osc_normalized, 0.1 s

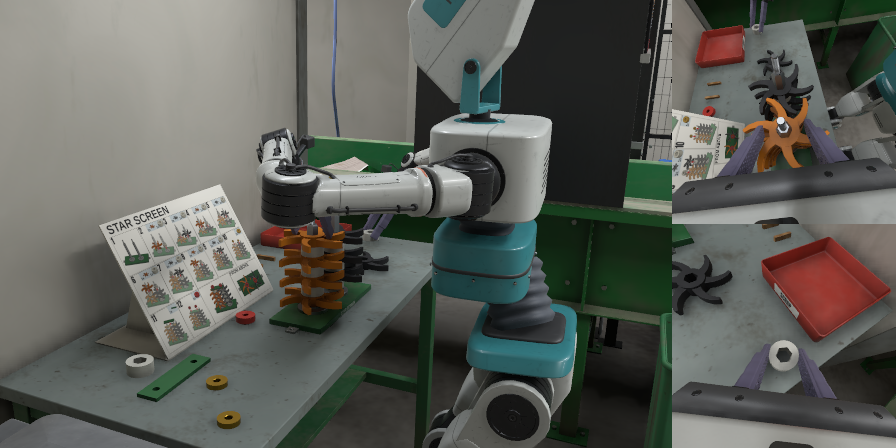R 480 -579 25, 40 41 -82, 72 -70 0, 50. L 423 32 208, -3 -57 -82, -100 5 0, 74. Base. Camera -137 1348 630, 34 -90 -27, -93 -36 1

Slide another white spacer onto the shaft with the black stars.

[-0.006, 0.052, 0.109, 0.000, 0.001, 0.012, 0.37, 0.008, 0.099, 0.028, 0.000, 0.000, 0.000, -0.16, 0.000, 0.000, 0.000]
